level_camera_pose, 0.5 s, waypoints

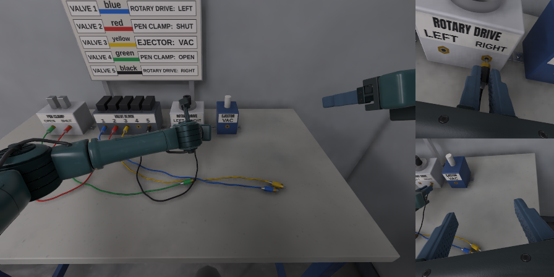R 271 167 338, -22 57 79, 96 -1 27, 75. L -44 387 540, 2 53 85, 100 0 -2, 12. Base. Head 0 38. Camera 1284, 0 62 79, 100 0 0
R568542334478557579596499527075 L489597385502553585600500498012 B500500500 E500500

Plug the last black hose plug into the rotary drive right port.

L489597386502554584600500498000
